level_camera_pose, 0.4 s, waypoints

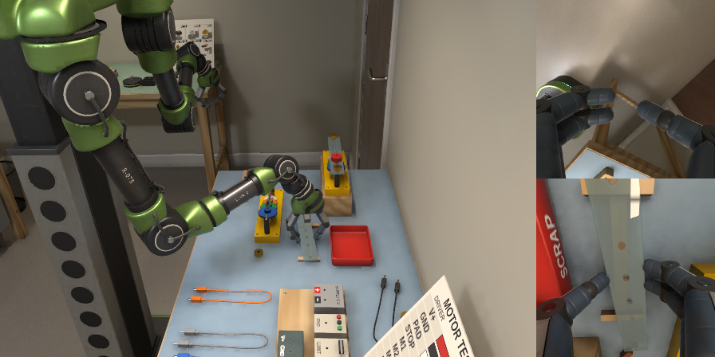R 68 830 1063, -2 100 1, -100 -2 -1, 36, tips 0 -26 145, 12 26 146, -12 27 147. L -267 710 1789, 0 100 0, 89 0 46, 22, tips 0 20 130, 12 -19 130, -12 -19 131. Base. Camera 851, -3 51 86, 100 5 0
R517708516498600501400498499036t500500500i500500500m500500500 L433677697500600500589500546022t500500500i500500500m500500500 B500500500

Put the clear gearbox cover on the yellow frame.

R518707514498600501400498508021t500508498i500493498m500494498 L433678697500600500589500546022
